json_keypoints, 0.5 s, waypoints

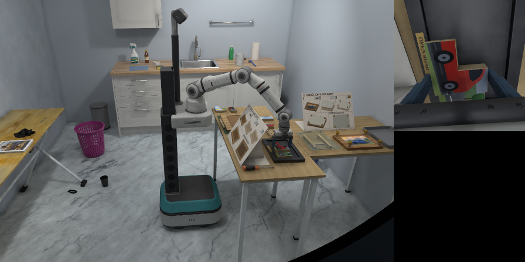R 592 -398 861, 0 0 -100, 100 -4 0, 99. Base. Camera -129 -2016 1802, 9 89 -44, 100 -10 0
{"arm": {"points": [592.6, -398.4, 981.5, 533.1, -395.9, 861.5, 651.6, -400.3, 861.4]}, "base": [0.0, 0.0, 0.000]}

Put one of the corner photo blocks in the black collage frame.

{"arm": {"points": [592.9, -398.6, 968.1, 538.4, -396.4, 848.1, 647.3, -400.4, 848.1]}, "base": [-0.1, 0.0, 0.000]}
